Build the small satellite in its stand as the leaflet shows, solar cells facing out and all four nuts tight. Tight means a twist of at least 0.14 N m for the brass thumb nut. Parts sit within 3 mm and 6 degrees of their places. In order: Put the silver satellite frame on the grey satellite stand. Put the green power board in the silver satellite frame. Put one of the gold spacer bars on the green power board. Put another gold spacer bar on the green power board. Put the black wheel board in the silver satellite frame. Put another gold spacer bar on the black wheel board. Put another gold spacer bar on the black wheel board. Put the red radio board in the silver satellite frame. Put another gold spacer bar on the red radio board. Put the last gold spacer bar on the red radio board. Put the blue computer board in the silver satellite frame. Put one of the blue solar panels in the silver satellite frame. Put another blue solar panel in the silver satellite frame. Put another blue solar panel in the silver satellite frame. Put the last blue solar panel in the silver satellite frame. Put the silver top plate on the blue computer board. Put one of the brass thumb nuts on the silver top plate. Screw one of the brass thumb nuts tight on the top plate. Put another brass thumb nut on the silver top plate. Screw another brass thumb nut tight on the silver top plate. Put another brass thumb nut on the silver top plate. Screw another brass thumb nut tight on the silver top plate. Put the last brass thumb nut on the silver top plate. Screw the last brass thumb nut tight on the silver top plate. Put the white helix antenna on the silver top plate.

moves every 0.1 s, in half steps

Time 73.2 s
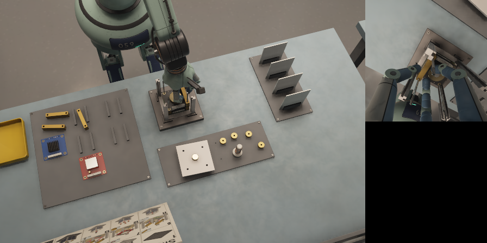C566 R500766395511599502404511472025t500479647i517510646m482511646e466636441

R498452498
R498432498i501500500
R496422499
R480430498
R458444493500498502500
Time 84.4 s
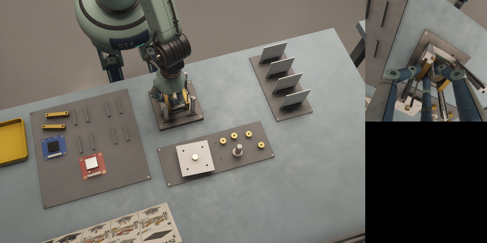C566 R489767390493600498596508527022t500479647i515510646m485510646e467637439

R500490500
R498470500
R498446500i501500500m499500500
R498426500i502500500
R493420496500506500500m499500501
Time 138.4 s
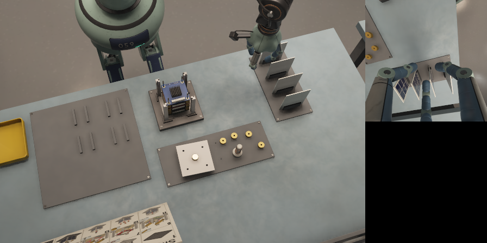C566 R561750415500600500541500591042t500471646i526515646m475514646e493644448

R584510519500414498500
R574510517500426500500
R562510517500440500500
R545510511500456498500
R529510508500470498500
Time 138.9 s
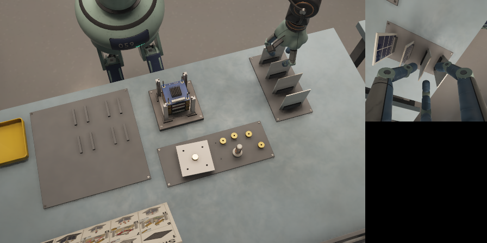C566 R580753419499600500478500598042t500471646i526515646m475514646e506654449

R513506505500486498500
R504502501
hold
hold
hold
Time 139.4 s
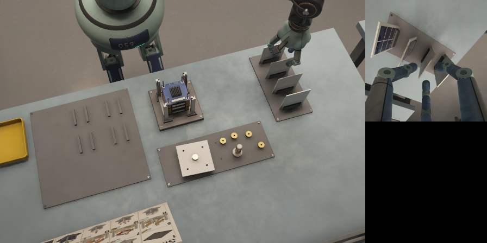C566 R581753420500600500472500596042t500471646i526515646m475514646e507655449

R500502500
R499518504t500504500i496498500m504498500
R498534508498502500500
R499538506t500504500m504498500
R497530504t500501500i499499500m500499500
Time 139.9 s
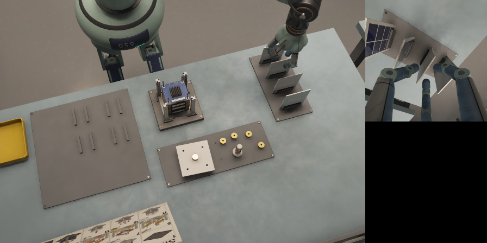C566 R581760421500600499473501596034t500475646i522513646m479512646e509657449

R498518500t500503499i496497499m505497498
Rt500502500i498499500m501499500
Rt500504499i495497498m506497498
Rt500499501i501501501m499501501
Rt500503499i495498498m504498498
Rt500503501i498499501m502499501
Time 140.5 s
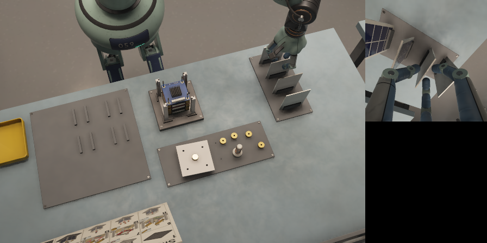C566 R581761421500600499473501596027t500478646i519511646m482510646e509657448

R500500502
Rt500503501i499499502
Rt500505500i497498501m503498501
Rt500505500i496498500m504498500
Rt500505500i495497500m504498500
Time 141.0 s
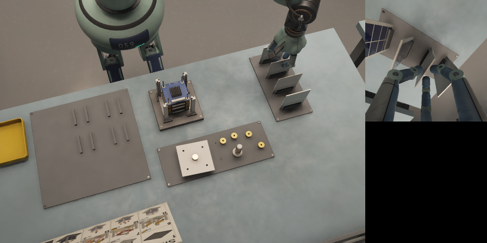C566 R581761421500600499473501596017t500484647i515509647m486508647e509657448

Rt500505500i495497500m505497500
Rt500505500i496497500
Rt500505500i495497500m504497500
Rt500501500i495497500m505497500
Rt500500499i499500499m505497499
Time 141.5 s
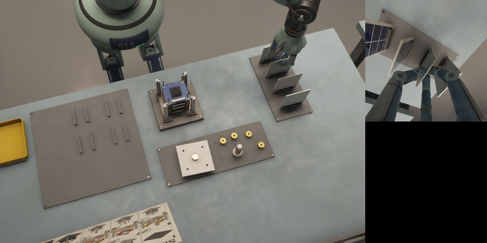C566 R581761421500600499473501596006t500489647i509506648m491506647e509657448

Rm506496499
R500500500t500508497i494496496m505496496
R500498500t500512495i487492493m511493492
Rt500516492i482489489m515490488
Ri484490490
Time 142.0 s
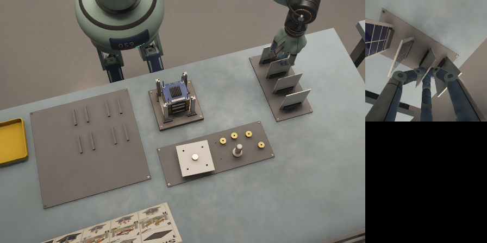C566 R581761421500600499473501596000t500490647i506505646m494505646e509657448

Ri486490490
Ri485490490m514490490
R500496500
R496480501
R486460499
R460442494500496500500
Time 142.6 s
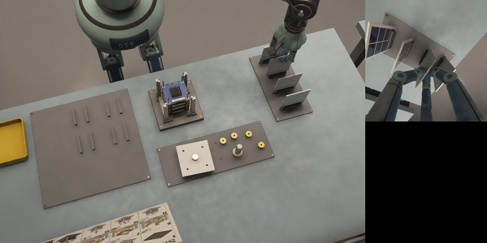C566 R578755421500600499472501596000t500491647i505504646m494504646e507655449

R433432486500494500500
R406440480500494500500
R388450477500494502500
R381454473500494502500
R379454471500494502500
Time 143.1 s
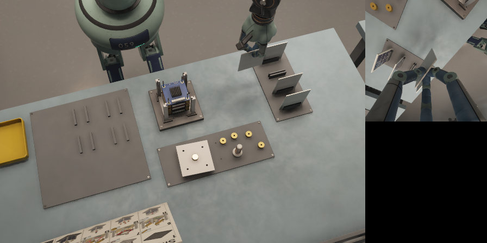C566 R550740415501600499467502594000t500491647i505504646m494504646e485638452

R379452471498496502500
R381452471
R383454474
R383458476500502502500
R388470479498504502500
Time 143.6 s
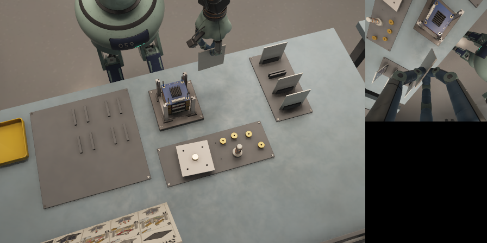C566 R518728408502600497467503594000t500491647i505504646m494504646e461627461

R394482480498504502500
R398494479500506502500
R409504477500506502500
R428506481500506502500
R448508487500506502500
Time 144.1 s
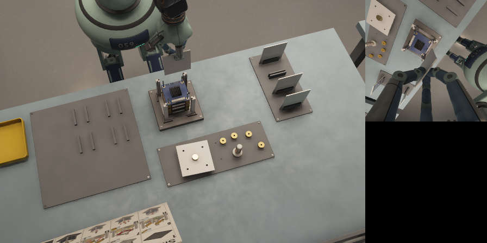C566 R494728404502600497471504596000t500491647i505504646m494504646e450625470

R469520493
R486528497
R496520499
hold
hold
